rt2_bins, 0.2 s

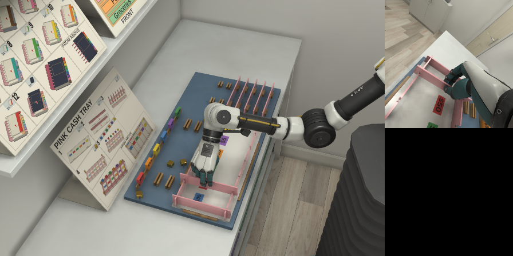R 561 -105 89, 3 8 -100, 33 94 9, 0, tips 15 39 124, 24 53 125, 6 54 125, -10 43 56, -22 42 51. Base. Camera 584 845 1261, 2 -71 -70, -100 0 -2

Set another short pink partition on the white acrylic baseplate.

0 128 128 124 128 128 128 255 128 128 128 128 128 128 128 128 128 128 128 128 128 128 128 128 128 128
